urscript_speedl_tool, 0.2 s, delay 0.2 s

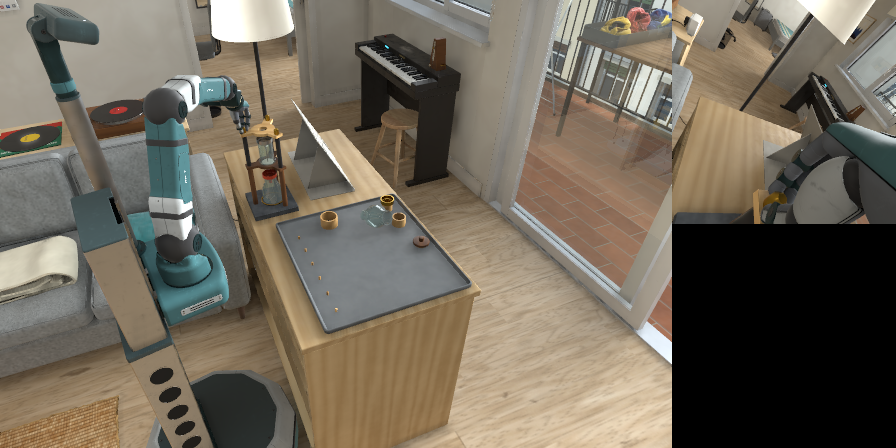R -359 744 1520, -2 100 6, 22 -6 97, 7, tips 15 35 124, 20 58 126, 4 57 125. Base. Camera 1094, -2 62 79, 100 4 0

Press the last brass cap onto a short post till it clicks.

speedl(in_tool([-0.002, 0.001, -0.004, 0.00, 0.00, 0.00]), a=5)
rq_move(255)
set_thumb([0.000, 0.000, 0.000])
set_index([0.000, 0.000, 0.000])
set_middle([0.000, 0.000, 0.000])
set_base([0.000, 0.000, 0.00])
